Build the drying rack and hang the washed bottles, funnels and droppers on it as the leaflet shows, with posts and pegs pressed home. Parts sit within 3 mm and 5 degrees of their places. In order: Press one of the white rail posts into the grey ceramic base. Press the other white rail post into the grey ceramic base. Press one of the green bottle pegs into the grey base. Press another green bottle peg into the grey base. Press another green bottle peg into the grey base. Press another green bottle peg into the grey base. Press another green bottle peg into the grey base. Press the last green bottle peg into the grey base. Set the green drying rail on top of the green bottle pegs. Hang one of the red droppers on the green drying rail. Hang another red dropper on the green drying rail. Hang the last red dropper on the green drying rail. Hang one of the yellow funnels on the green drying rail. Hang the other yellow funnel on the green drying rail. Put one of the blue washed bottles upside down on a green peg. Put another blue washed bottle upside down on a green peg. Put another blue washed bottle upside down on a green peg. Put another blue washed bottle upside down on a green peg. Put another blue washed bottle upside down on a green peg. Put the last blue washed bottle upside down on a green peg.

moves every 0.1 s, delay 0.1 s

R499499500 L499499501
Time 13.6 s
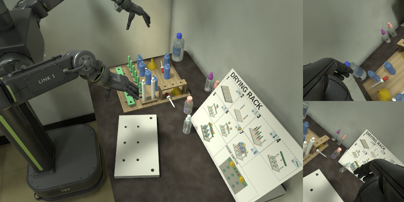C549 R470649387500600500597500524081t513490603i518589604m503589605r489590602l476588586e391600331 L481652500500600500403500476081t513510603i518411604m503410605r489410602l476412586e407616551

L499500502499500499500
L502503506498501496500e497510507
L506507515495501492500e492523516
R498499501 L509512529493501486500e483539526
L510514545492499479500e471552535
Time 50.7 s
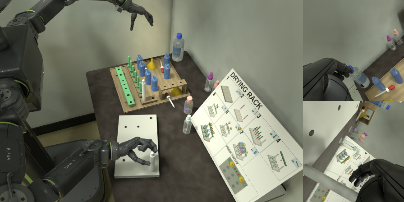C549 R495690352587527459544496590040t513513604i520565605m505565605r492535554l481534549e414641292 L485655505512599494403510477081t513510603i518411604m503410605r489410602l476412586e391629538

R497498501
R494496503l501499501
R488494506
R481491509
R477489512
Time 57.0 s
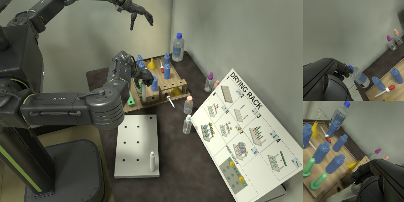C549 R487690441499600500587501548028t513518604i520559605m505559605r492534555l482533550e464627355 L485655506512599494403510477081t513510603i518411604m503410605r489410602l476412586e391629538

Rt500503500i500495500m500495500
Rt500503500i500495500m500495500
Rt500504500i500495500m500495500
Rt500504500i500495500m500495500
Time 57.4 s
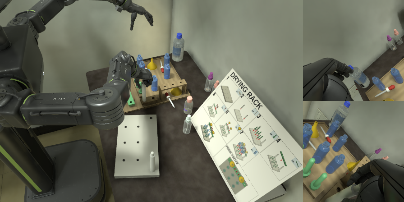C549 R487690441499600500587501548019t513522604i520553605m505552605r492534555l482533550e464627355 L485655506512599494403510477081t513510603i518411604m503410605r489410602l476412586e391629538

Rt500504500i500495500m500495500
Rt500499500i500494500m500494500
Rt500503499i499498499m500498499
Rt501510498i499498499m500498498r500500499l500500499
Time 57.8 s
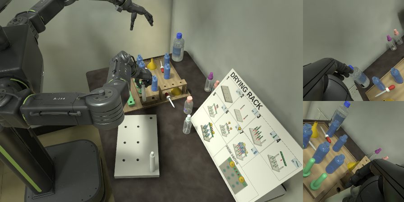C549 R487690441499600500587501548013t512522605i521547606m505547606r492534555l482533550e464627355 L485655506512599494403510477081t513510603i518411604m503410605r489410602l476412586e391629538

Rt502516496i499497498m500497497r500500497l500500498
Ri499495498m500495497l501500498
R499498499t501513496i498492497m500493497l501500498
R499495499i498491497r500500498l501500498
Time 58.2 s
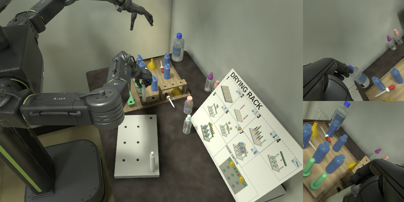C549 R487690441499600500587501548011t513525604i520549606m505549605r492534553l483533548e464627355 L485655506512599494403510477081t513510603i518411604m503410605r489410602l476412586e391629538

R499491499r500500498l500500498
R499490499i499492497r500500498l500500498
R499489499
R499490499r500500498l500500498
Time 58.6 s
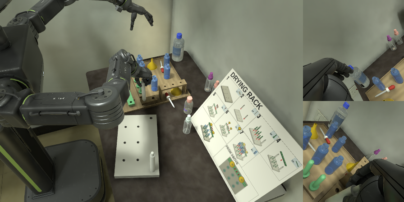C549 R487687441499600500587501548011t513525604i520548605m505548605r492534550l482533546e464626355 L485655506512599494403510477081t513510603i518411604m503410605r489410602l476412586e391629538

R499492499
R499495499
Rt501514496i498493498r500501499l500501499
hold
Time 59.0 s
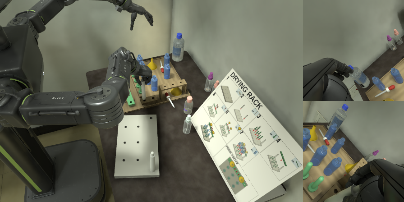C549 R487685441500600500587501548011t513525604i521548605m505548605r492534549l482533544e463625354 L485655506512599494403510477081t513510603i518411604m503410605r489410602l476412586e391629538

hold
hold
Rt502513496r500501499l500501499
hold
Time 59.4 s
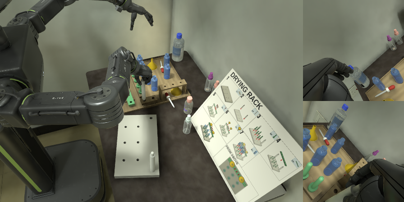C549 R487685441499600500587501548011t512525604i520549606m505548605r492535548l482534543e463625354 L485655506512599494403510477081t513510603i518411604m503410605r489410602l476412586e391629538

hold
hold
hold
hold
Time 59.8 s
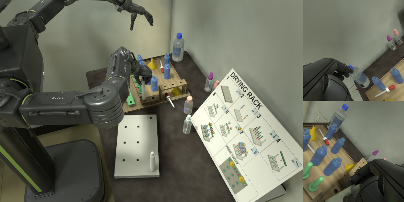C549 R487685441499600500587501548011t513525604i520549606m505548605r492536547l482535542e463625354 L485655506512599494403510477081t513510603i518411604m503410605r489410602l476412586e391629538

hold
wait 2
R500499498
R501498495
R502496491
